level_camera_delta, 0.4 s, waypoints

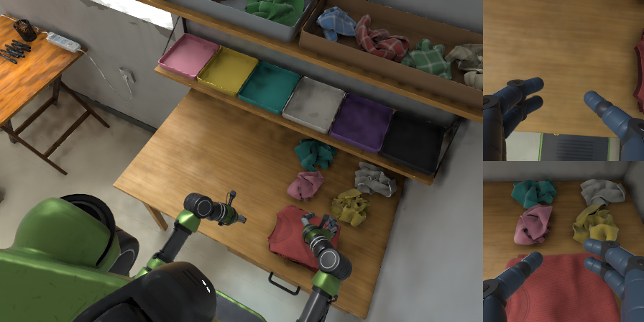R 295 1050 375, 37 61 70, 91 -7 -42, 45, tips 0 -32 146, 12 31 147, -12 31 146. L -20 1129 426, 20 91 37, 89 0 -46, 45, tips 0 32 145, 12 -30 147, -12 -31 147. Base. Camera 2017, 1 86 50, 100 -1 0

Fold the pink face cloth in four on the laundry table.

R502502508495488493496t500501500i500499500m500499500 L500501500500500500501t500500500i500500500m500500500 B500500500
